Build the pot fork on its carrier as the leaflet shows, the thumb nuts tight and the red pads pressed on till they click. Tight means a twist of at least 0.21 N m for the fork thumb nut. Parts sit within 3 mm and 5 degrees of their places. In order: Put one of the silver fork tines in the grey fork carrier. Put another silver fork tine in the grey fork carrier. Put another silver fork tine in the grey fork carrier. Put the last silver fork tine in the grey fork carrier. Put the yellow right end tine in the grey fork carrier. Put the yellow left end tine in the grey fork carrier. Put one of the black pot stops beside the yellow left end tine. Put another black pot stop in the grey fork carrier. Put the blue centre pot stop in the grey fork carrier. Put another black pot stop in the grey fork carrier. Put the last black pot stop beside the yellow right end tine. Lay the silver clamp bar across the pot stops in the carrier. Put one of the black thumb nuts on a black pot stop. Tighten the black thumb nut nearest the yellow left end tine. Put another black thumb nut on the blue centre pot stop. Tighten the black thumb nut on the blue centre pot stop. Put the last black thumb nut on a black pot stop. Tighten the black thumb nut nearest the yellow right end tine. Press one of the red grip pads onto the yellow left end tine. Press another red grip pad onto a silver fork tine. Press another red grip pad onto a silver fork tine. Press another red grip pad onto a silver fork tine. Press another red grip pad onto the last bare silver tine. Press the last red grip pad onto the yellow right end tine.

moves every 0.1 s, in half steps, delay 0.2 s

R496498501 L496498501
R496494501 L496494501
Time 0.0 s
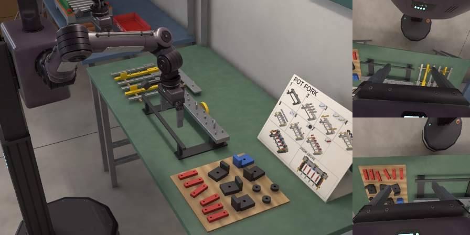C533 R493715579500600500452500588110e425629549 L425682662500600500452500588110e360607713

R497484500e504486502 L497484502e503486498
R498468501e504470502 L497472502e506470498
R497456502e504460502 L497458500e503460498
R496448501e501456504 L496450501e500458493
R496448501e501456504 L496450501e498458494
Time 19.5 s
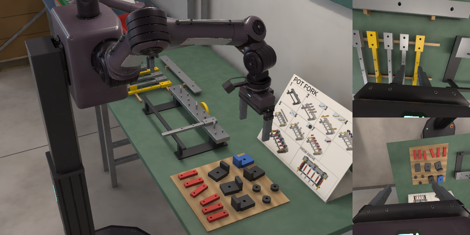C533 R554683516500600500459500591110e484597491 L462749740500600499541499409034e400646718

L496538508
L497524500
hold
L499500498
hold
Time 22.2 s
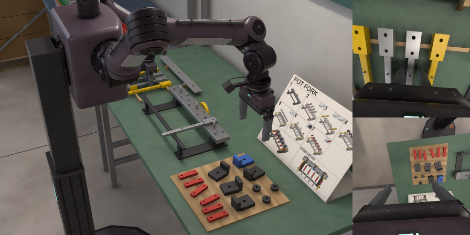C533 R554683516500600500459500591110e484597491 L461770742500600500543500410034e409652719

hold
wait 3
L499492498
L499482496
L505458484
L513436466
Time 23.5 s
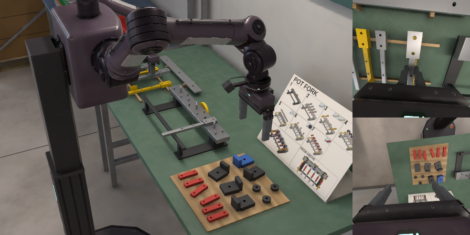C533 R554683516500600500459500591110e484597491 L468747725501600501543500410016e401646718

L546480400
L543494400
L542498401
Re502500503 L543498402e581496493
L542498401e585498488
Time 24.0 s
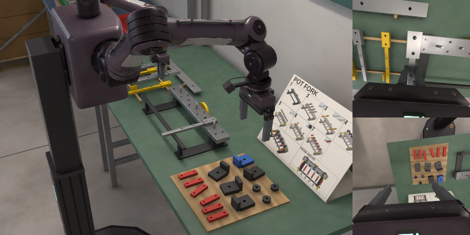C533 R555683516500600500459500591110e484597491 L480742700500600500543500410016e416646719

L545496401e589500483
L545496401e591504476
L543498402e591504469
L541500404e591506462
L541498404e589506453
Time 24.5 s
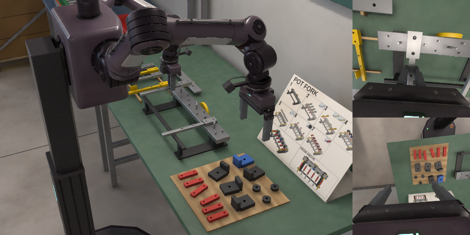C533 R554683516500600500459500591110e484597491 L494742670500600500543500410016e440646713

L541498404e589498446
L537502414e578492444
L530510429e563498444
L519528452e542516460
L510540476e524526475
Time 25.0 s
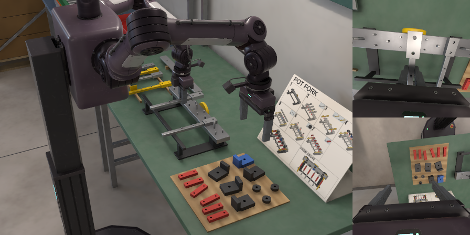C533 R555683516500600500459500591110e484597491 L505742648500600500543500410016e463646699

L503536493e512520486
L497524500
L496512501
hold
hold
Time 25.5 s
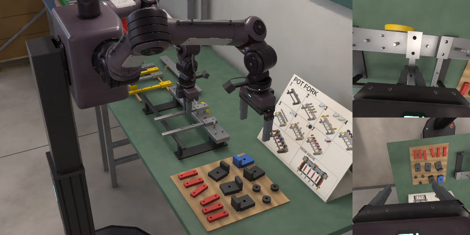C533 R554683516500600500459500591110e484597491 L507751642500600500543500410016e466650695

hold
hold
hold
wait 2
L495498504
hold
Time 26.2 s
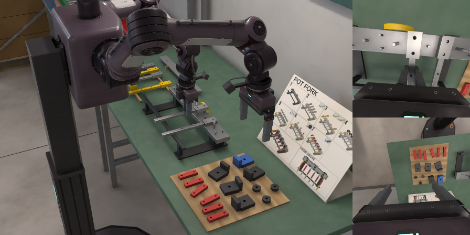C533 R555683516500600500459500591110e484597491 L507751642500600500543500410016e466650695

hold
hold
L498498501
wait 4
L496500501500502500500
L496502501
L497510500
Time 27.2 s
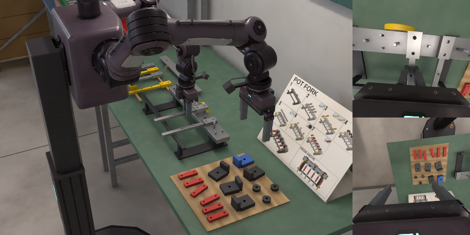C533 R555683516500600500459500591110e484597491 L507751643500600500543500410016e466650695

L498516501500502500500
L497518502
L497514500
L497508500
L497504500
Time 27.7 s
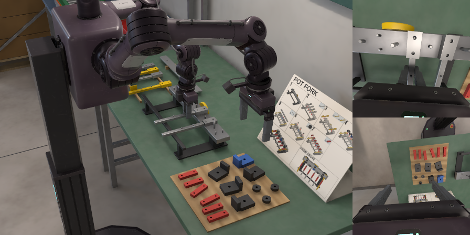C533 R555683516500600500459500591110e484597491 L507756643500600500541500409016e466653694

hold
hold
hold
L496500501500500500515
hold
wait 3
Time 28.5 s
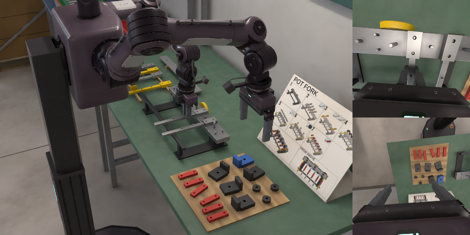C533 R555683516500600500459500591110e484597491 L507756642500600500541500409016e466653694

hold
hold
L498498501
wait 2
L498490501
L497480502500500500503
